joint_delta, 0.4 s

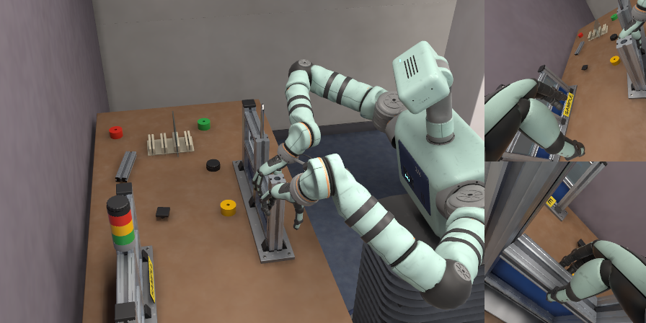R joints 97 71 -78 132 84 -96 123, 495 -157 144, 0 1 -100, 100 -8 0, 34, tips 11 19 107, 21 65 108, 2 66 108. L joints 95 76 -41 97 135 -95 33, 544 200 358, -3 -9 -100, -69 72 -4, 63, tips 5 -4 104, 18 -84 106, 3 -75 106. Torso joints 148. Base. Camera 787 1070 1142, -14 -80 -58, -99 17 0

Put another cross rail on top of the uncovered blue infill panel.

R493497498499489503501485t502531492i499485498m501485496 L500499500498500500499500t500500500i501499500m500500500
